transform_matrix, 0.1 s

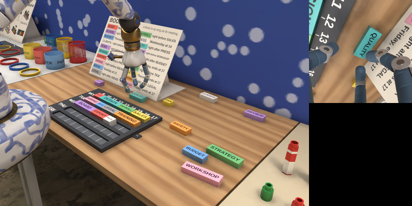R 619 48 74, 11 0 -99, 99 0 11, 40, tips 0 -47 147, 16 10 146, -16 9 147. Base. Camera -108 -722 514, 66 61 -44, 68 -73 1
matrix: -0.004 0.994 0.112 0.619 1.000 0.004 0.003 0.048 0.002 0.112 -0.994 0.074; gripper: 0.040; thumb: 0.000 -0.047 0.147; index: 0.016 0.010 0.146; middle: -0.016 0.009 0.147
base: 0.000 0.000 0.000

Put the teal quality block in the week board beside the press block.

matrix: -0.001 0.992 0.124 0.645 1.000 0.000 0.003 0.057 0.003 0.124 -0.992 0.063
